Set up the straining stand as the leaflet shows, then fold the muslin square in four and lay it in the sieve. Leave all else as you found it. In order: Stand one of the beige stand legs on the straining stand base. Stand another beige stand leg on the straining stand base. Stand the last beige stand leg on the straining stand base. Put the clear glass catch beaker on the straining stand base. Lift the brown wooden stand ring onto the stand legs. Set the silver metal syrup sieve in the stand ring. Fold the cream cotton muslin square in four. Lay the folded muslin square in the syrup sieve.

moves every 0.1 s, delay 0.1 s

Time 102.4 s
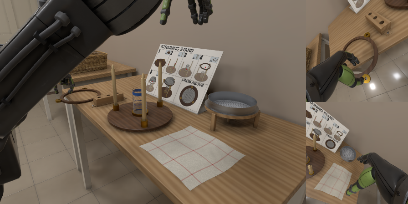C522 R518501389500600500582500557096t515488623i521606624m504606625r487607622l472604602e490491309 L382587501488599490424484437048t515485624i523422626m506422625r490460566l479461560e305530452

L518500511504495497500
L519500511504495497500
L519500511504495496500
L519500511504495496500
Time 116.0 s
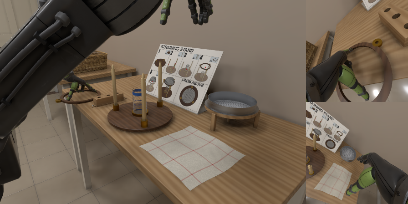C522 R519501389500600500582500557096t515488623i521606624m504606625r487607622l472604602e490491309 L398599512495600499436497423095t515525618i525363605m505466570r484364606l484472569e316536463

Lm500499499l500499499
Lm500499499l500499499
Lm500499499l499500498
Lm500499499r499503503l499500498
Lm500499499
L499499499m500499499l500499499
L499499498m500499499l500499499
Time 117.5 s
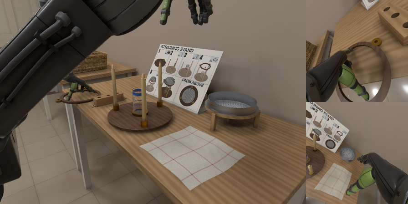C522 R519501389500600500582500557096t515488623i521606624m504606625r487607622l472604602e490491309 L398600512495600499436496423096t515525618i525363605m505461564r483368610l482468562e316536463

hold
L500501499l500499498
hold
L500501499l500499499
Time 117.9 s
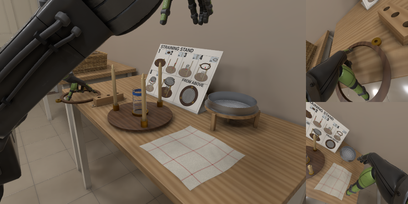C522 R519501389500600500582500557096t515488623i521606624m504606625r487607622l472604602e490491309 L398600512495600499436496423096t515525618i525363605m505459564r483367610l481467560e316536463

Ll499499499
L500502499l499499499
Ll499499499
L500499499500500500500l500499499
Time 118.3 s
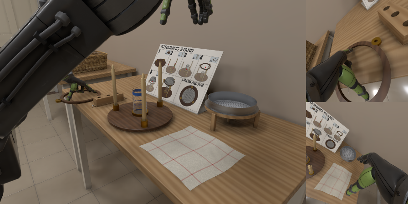C522 R518501389500600500582500557096t515488623i521606624m504606625r487607622l472604602e490491309 L398600512496600500436497423096t515525618i525363605m505459564r483366609l480466558e316536463

Ll500499499
Ll500499499
L500499499499500501500l500499499
Ll500499499
Ll499499499
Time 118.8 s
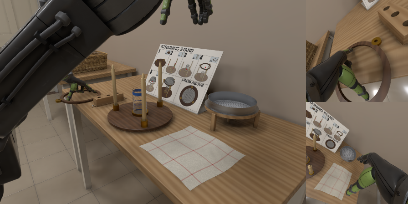C522 R518501389500600500582500557096t515488623i521606624m504606625r487607622l472604602e490491309 L398600512495600500436497423096t515525618i525363605m505459564r483367609l480464557e316536463

L500500500499500500500i500498498r499501501l499499499
Lt501506497r499497497l499499499
Lt502506496r498494495l500499499
Li500498498r498494495
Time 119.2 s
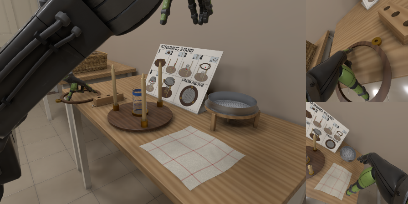C522 R519501389500600500582500557096t515488623i521606624m504606625r487607622l472604602e490491309 L398600512495600499436497423096t515525618i525362604m505459564r483366609l479463555e316536463

Lt501505497r499495495
L501498499r499497497
hold
Lt502504497i501498498r500498498
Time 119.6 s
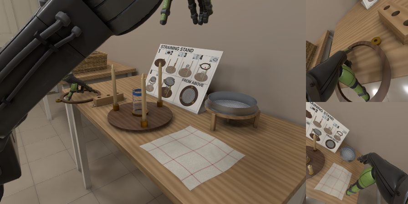C522 R519501389500600500582500557096t515488623i521606624m504606625r487607622l472604602e490491309 L398601512495600499436496423096t516526617i525360602m505459564r482364607l479462555e316536463

Lt502505497
Lt502505497i502498498r501498498
Lt502506497
hold
hold
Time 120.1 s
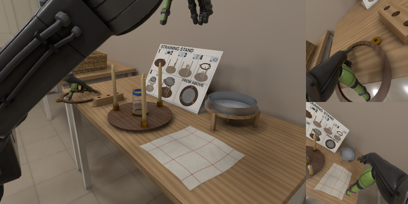C522 R519501389500600500582500557096t515488623i521606624m504606625r487607622l472604602e490491309 L398600512495600499436496423096t518527617i526360602m505459564r483364608l479462555e316536463

Lt499506496i499501500r498495495
Lt498506496i498499499
Lt497507495i498501500r497495495
Li499502502
Li500503503
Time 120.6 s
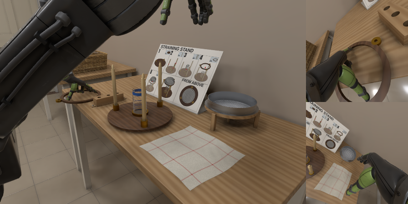C522 R519501389500600500582500557096t515488623i521606624m504606625r487607622l472604602e490491309 L398600512495600499436496423096t516527616i525361602m505459564r482364607l479462555e316536463

Lt501506496
hold
hold
L499499499
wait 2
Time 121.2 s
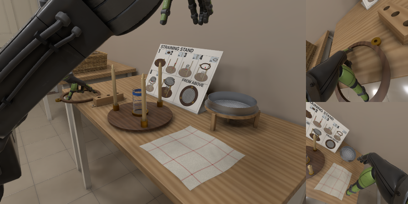C522 R519501389500600500582500557096t515488623i521606624m504606625r487607622l472604602e490491309 L398600512495600499436496423096t514527616i525364605m505459564r482364607l479462555e316536463

hold
Lt501503498i502494493r498491490
Lr498490488
Li501494493r497490489
L500498499t501507495r497492490
Lt502511494i501497497r497491489
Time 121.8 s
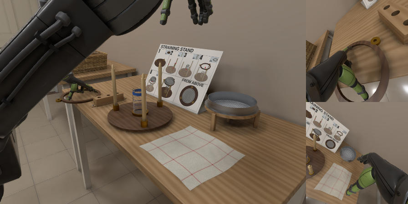C522 R519501389500600500582500557096t515488623i521606624m504606625r487607622l472604602e490491309 L398601512495600499436496423096t514524618i526358598m505459564r481360604l479462555e316536463

L500497499500500500500i501497496r497493492
hold
L500498499t504508495i501500500r500502502
Lt505510494r501504504
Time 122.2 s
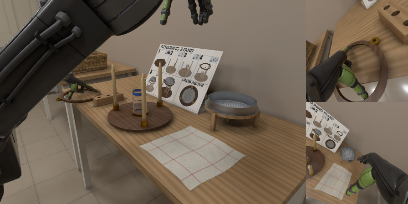C522 R519501389500600500582500557096t515488623i521606624m504606625r487607622l472604602e490491309 L398601512495600498436496423096t513524618i526357597m505459564r480359602l479462555e316536463

Lt505511493r501505505
Lt503511492i501497496r501505505
Lt500509492i501495493r500499500
Lt500503499i499503504r503500499
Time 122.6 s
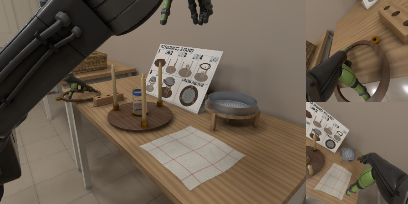C522 R519501389500600500582500557096t515488623i521606624m504606625r487607622l472604602e490491309 L398600512495600499436496423096t519529615i527359599m505459564r481363606l479462555e316536463

Lt502496504i497505506r505495495
Lt504496504r506495495
Lt504500501i499502503r503495494
Lt503503498r499498498
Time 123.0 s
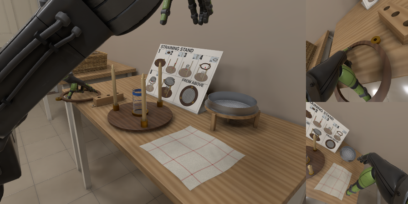C522 R519501389500600500582500557096t515488623i521606624m504606625r487607622l472604602e490491309 L398600512496600499436496423096t521529615i525359600m505459564r487362605l479462555e316536463

Lt504501499i500501501r501498497
Lt504500500
Lt504499501
Lt504499500r501497497
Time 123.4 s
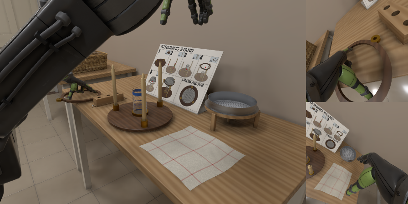C522 R519501389500600500582500557096t515488623i521606624m504606625r487607622l472604602e490491309 L398601512495600499436496423096t526527616i525362603m505459564r488361605l479462555e316536463

Lt503501499
Lt503501499
hold
Lt503500499
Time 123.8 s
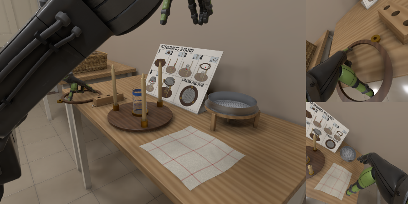C522 R519501389500600500582500557096t515488623i521606624m504606625r487607622l472604602e490491309 L397601512495600499436496423096t531523618i525362603m505459564r489360603l479462555e316536463

Lt491497502i499506506r497496495
Lt481489505r497503503
Li499507506r497503503
Li499511509
hold
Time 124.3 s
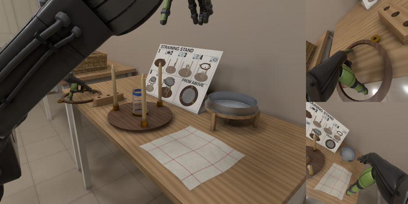C522 R519501389500600500582500557096t515488623i521606624m504606625r487607622l472604602e490491309 L398600512496600499436496423085t514513623i524367608m505459564r486364607l479462555e316536463

hold
hold
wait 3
L499501498
L499500498
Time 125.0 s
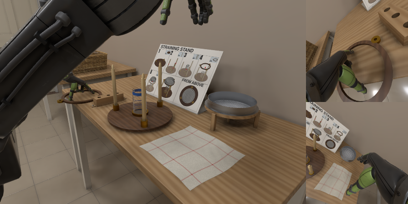C522 R519501389500600500582500557096t515488623i521606624m504606625r487607622l472604602e490491309 L398600512496600500436497423082t512512623i524371611m505459564r486364608l479462555e316536462

L499499498
L499498498
hold
hold
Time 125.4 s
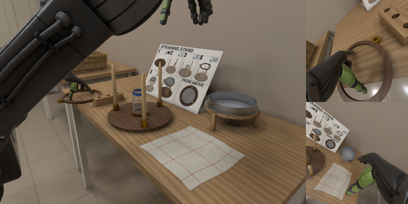C522 R519501389500600500582500557096t515488623i521606624m504606625r487607622l472604602e490491309 L398599512496600499436497423081t512512623i523373613m505459564r486364608l479462555e315536462

L500500499
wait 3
R500495499e500496500 L500496498e501496501
R500488499e500488500 L500489498e501489501
R500480498e500481500 L500481499e501482501
R501475498e499477501 L501474499e500479500
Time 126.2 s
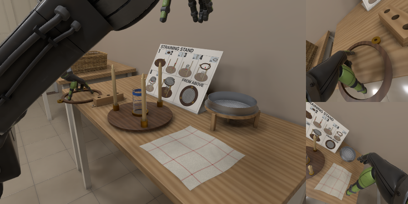C522 R518499389500600500582500557096t515488623i521606624m504606625r487607622l472604602e490489309 L398598512495600499436496423079t512512623i523376615m505459564r486364608l479462555e316533462

R501472498e498476503 L500471499e500478500
R500476499e499478502 L500474499e500479500
R499479499e500479501 L500478499e500480500
R500479499e500479500 L500479499e500479500
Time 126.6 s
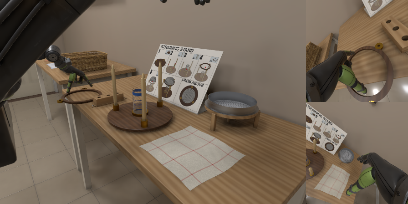C522 R519487389500600500582500557096t515488623i521606624m504606625r487607622l472604602e489479310 L398586512495600498436496423079t512512623i523376615m505459564r486364608l479462555e315524462

R500478498e500479500 L500479499e500478500
R500479498e500480500 L500478499e500479500
R500482498e501481499 L500481499e500481500
R500488498e502484497 L500487499e501483501
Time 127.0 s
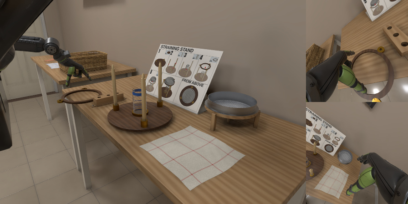C522 R519479389500600500582500557096t515488623i521606624m504606625r487607622l472604602e489470310 L398577512495600498436496423079t512512623i523376615m505459564r486364608l479462555e316515462

hold
hold
hold
hold
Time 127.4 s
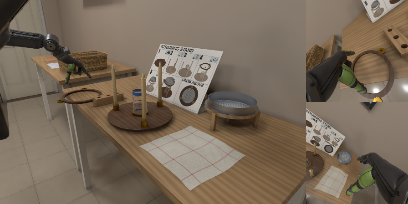C522 R519476389500600500582500557096t515488623i521606624m504606625r487607622l472604602e490466309 L398575512495600498436496423079t512512623i523376615m505459564r486364608l479462555e316511463

hold
Li500501500
Lt501500500i500504502m500502508r499500500
R500499499 Lt502500500i500509505m500496532r500537515
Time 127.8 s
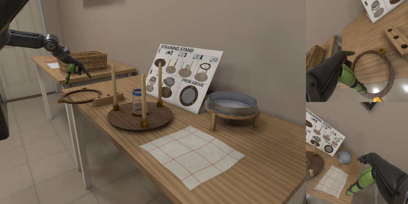C522 R519476389500600500582500557096t515488623i521606624m504606625r487607622l472604602e490466309 L398575512495600498436496423078t512512623i523377616m505459564r486364608l479462555e316511463

Li501511505m500469554r502578503l500500502
Lt502501500i501510504m501436548r504587464l500499504
Lm501441525r504552447
Ll500499503
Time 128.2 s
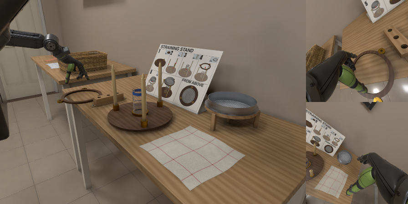C522 R519476389500600500582500557096t515488623i521606624m504606625r487607622l472604602e490466309 L398575512495600498436496423079t514512623i523392623m505444612r487429618l479462556e316511463

Lm500488499
Lm500496500
Lr500500498
Ri501500500r500495501 Lr500500498
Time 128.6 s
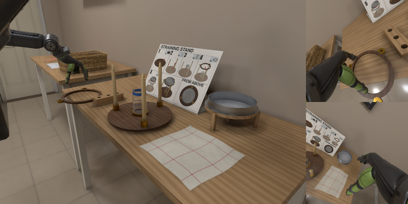C522 R519476389500600500582500557096t515488623i521606624m504606625r487607622l472604602e490466309 L398574512495600498436496423096t515512623i524398626m506394625r490461570l479461560e316511463

Rm501500500r500472499l501485506 Lr500500498
Ri502500500m502500500r501441477l505454502 Lr500500498
Rr502443452l507438477
Rr504470449l505456453
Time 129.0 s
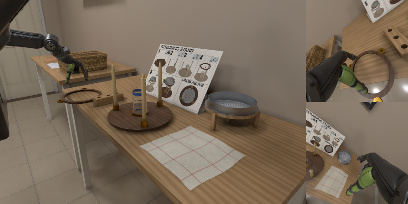C522 R519476389500600500582500557096t515488623i523605624m505606625r487556609l474568608e490466309 L398574512495600498436496423096t515513623i524398626m506393625r490461568l479461560e316511463

Rl502485461 Lr500499499
Rl501500480
Rl501500495
Rr500500499l501500498 B500502500
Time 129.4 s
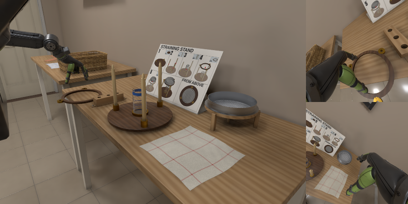C522 R519476389500600500582500557096t515488623i523606624m506606625r490540567l478539562e490466309 L398574512495600498436496423096t515513623i524398626m506393625r490460567l479461560e316511463

Rl500500499 B502509500
B504521500
B506533500
B507543500
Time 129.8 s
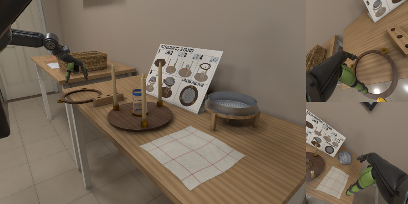C522 R517476393500600500582500557096t515488623i523606624m506606625r490540566l478539560e488466313 L396573516495600499436496423096t515513623i524398626m506393625r490460566l479461560e314511466

B508550501
B509554501
B509554500
B509550500
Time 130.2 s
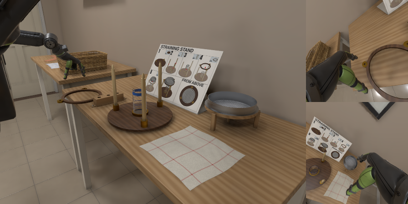C522 R506476415500600500582500558096t515488623i523606624m506606625r490540566l478539560e479466332 L385575537495600498436496423096t515513623i524398626m506393625r490460566l479461560e305511485

B508545500
B506536500
B504526500
B502513500
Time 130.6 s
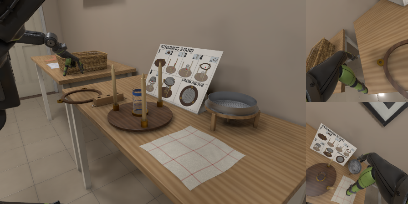C522 R499476432500600499582500557096t515488623i523606624m506606625r490540566l478539560e471466349 L378575554495600498436496423096t515513623i524398626m506393625r490460566l479461560e296511503

hold
hold
hold
hold
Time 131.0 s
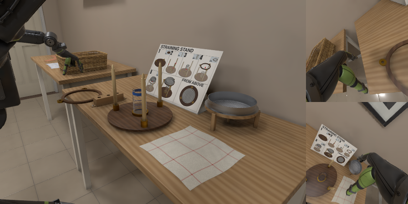C522 R499476431500600500582500557096t515488623i523606624m506606625r490540566l478539560e470466352 L377574554495600499436496423096t515513623i524398626m506393625r490460566l479461560e295511506

hold
hold
hold
hold
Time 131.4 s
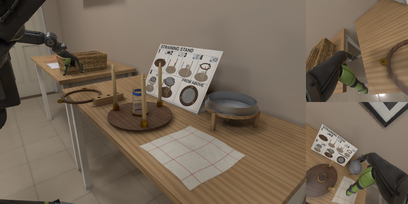C522 R498476433500600499582500557096t515488623i523606624m506606625r490540566l478539560e469466353 L377575555495600498436496423096t515513623i524398626m506393625r490460566l479461560e295511506

hold
R499500499t500501500i500499500m500499500 Lt500499501i500499500m500501500
R493503502500498500500t500512501i500485501m500488500 L500499499500499500500t500488502i500509500m500512500
R487507505500496500500 L502500498500497500500t500487502
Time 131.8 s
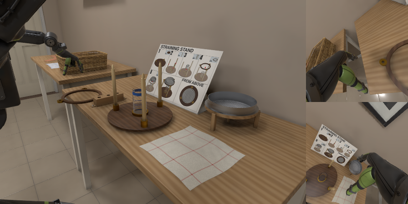C522 R498476433500600500582500558096t515489623i523604625m506605625r490540566l478539560e469466353 L377574555495600498436496423096t515512623i524399626m506395625r490460566l479461560e295511506

R481511509500493500500t500513501i501488500m500488500 L503500496500495500500t500487501i500509499m500511500
R475515512500491500500t500511500i501489500m500488500 L504499495500494500500i500508499m500512500
R470518515500489500500t500512500i500488500m500488500 L505499494501493500500i500504500m500505500
R467520517501489500500t500512500i500489500m500488500 L505500494501492500500t500497498i500504500m500505500
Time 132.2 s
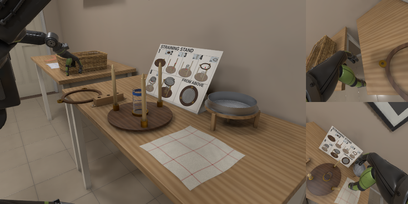C522 R489482438500600499575500567064t515506624i524584625m506587625r490540566l478539560e471467353 L379575554495600498442496418069t515496625i523413625m506412625r490460566l479461560e296512507

R465520518501488501500t500510500i500495500m501494500e502503506 L505501494500492499500t500499500i500504500m500503500
R465520518500488501500t500503500i500497500m501495500 L506500495500492499500t500487500i500510500m500510499r500500497l500500498
R465519518500488500500t500502500m500496500 L506500494501492500500t500495500i500502500m500502500r500500499l499500500
R465519518500488500500t500502500i500497500m500498500 L506500494501492500500t500484499i500505500m500506499r500500498l500500499
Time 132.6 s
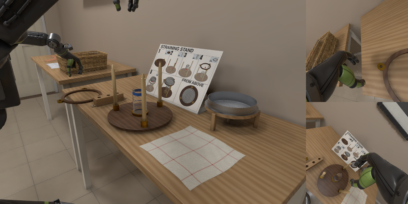C522 R474491447500600500562500579046t515516625i524576625m507578625r490540566l478539560e472469356 L381575552497600498453497412054t515489625i523420625m506419625r491460565l479461559e298513508

R466520518501488501500t501512498i499493499m500494498r500500498l501501498 L505500495500492500500t499504500i500495500m500496500r500500501l500500501
R466521518501487501500t500504500i500498500m500497500r500500499l500500499e501504515 L505499495500492500500
R467523517500487500500t500498500i500502500m500501500r500500501 L505499495501492500500
R466523517500487500500l500500501 L506499495501492499500
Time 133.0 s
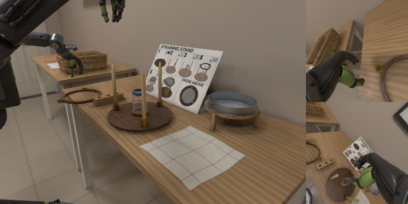C522 R459500456500600500546500589035t515523624i523572625m506573625r490540565l479539559e473471362 L383576550497600498464497407059t515490625i523416626m506416625r491460566l479461559e301515510

R467524517501487500500m500502500r500500501 L505500494500492499500
R468524516501487500500 L506500494500492500500
R470525515500489501500 L506500494501492500500
R471526515500490501500e498507522 L506499494501492500500
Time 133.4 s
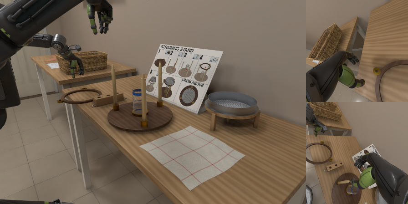C522 R445511463500600500528500596042t515518624i524575625m507576625r490540566l479539560e473474371 L386576548498600498475498403061t514491625i523415625m506415625r491460566l479461559e304517512

R472529515501491500500 L505499495500492500500
R472531516501491500500 L505499495500492500500
R472532516500491500500 L505500495501492500500
R473532515500492500500 L505500495501492500500
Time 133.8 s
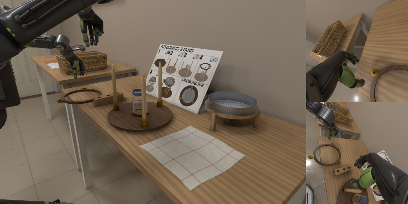C522 R433524471500600500514500599042t515518624i524575625m506576625r490540566l479539560e472478381 L388577546498600499487499401061t514491625i523415625m506415625r491460566l479461559e309519515

R475533514501492500500 L504500495500492500500
R476532514501491500500e493514524 L504500495500492500500
R476533515500491500500 L504500496501492500500
R475533515500491500500 L504500496501492500500
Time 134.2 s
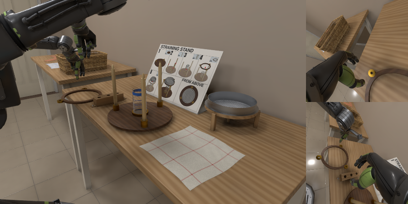C522 R423537477500600500503500600042t515518624i524575625m506576625r490540566l479539560e470485392 L390577545499600499498499400061t514491625i523415625m506415625r491460566l479461559e313522517

R476534515501490500500 L504501496500492499500
R477535514501489500500 L504501495500492499500
R480536512501490501500e494537522 L503501495500492500500
R482537510501492501500e496553520 L504502496500492500500
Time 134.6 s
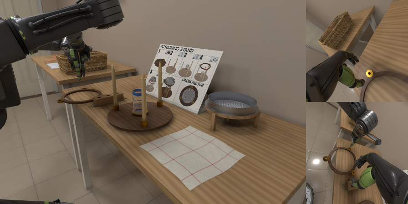C522 R413553485500600500488500599042t515518624i524575625m507576625r490540566l479539560e466494402 L392578544500600499510499401061t514491625i523415625m506415625r491460566l479461559e318525518

R485540507501495500500e496561515 L505505495501494500500
R488541505e493560511 L505509494501496500500e505506502
R492543503e492556505 L505514494500498500500
R497541502e493547500 L504517496
